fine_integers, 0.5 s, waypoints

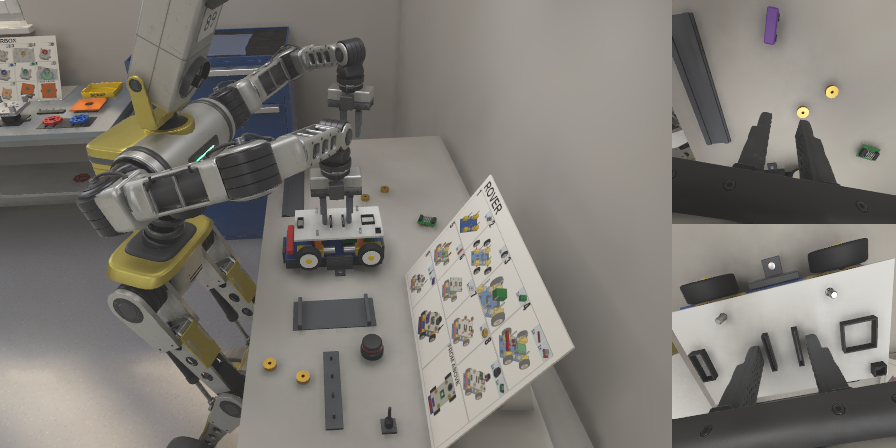R 377 72 104, 0 -1 -100, 94 34 0, 44. L 330 360 181, 0 0 -100, 100 1 0, 26. Base. Camera 665 -789 753, -26 76 -59, 95 30 -3
37705,7225,10417,17980,25707,-107,4407,32959,36000,18138,22028,22335,-30,2597,0,0,0

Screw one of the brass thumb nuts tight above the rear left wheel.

37567,5845,13542,17984,25712,-85,4407,32974,35994,18167,22028,22334,-28,2597,-5,4,2
